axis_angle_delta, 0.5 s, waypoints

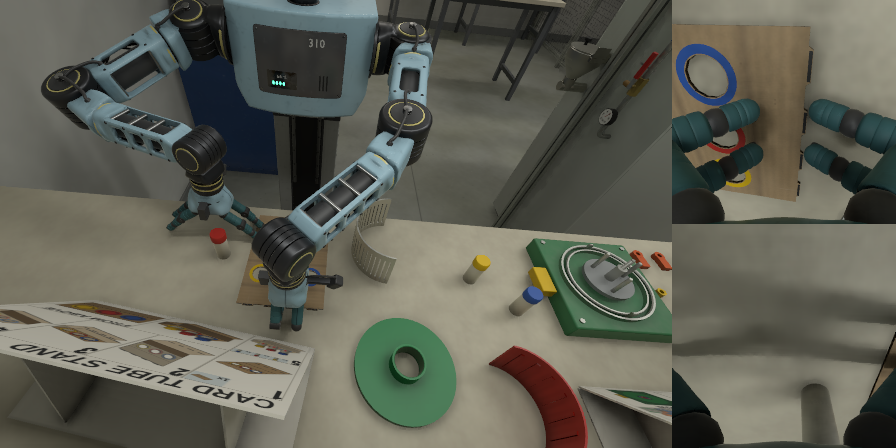R 393 -160 9, 0 -6 -100, 0 100 -6, 112, tips 18 -95 113, 19 93 114, -19 93 114, -19 -93 114. L 552 28 3, -16 0 -99, 99 -1 -16, 30, tips 19 23 109, 19 -23 109, -19 -23 109, -19 23 109. Base. Camera 842 79 574, -66 4 -75, -3 100 8

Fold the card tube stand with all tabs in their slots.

right position: 0.1 0.0 -0.8; thumb: -0.1 0.1 0.1; index: 0.0 0.2 -0.2; middle: 0.0 0.0 0.0; ring: 0.0 0.0 0.0
left position: -0.1 0.1 -0.7; gripper: 3.0; thumb: 0.0 0.0 0.0; index: 0.0 0.0 0.0; middle: 0.0 0.0 0.0; ring: 0.0 0.0 0.0
base: 0.0 0.0 0.0
